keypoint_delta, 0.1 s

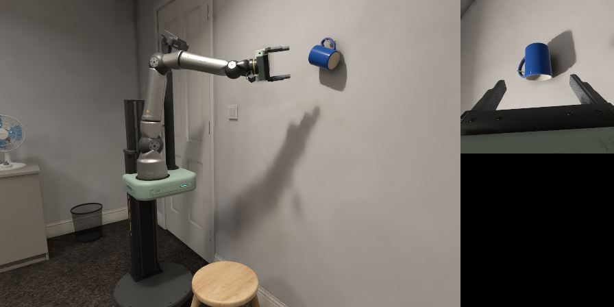R 233 -172 1176, 98 -10 -17, 17 84 51, 110. Base. Camera 1202, 0 17 98, 100 0 0

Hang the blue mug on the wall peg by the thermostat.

done
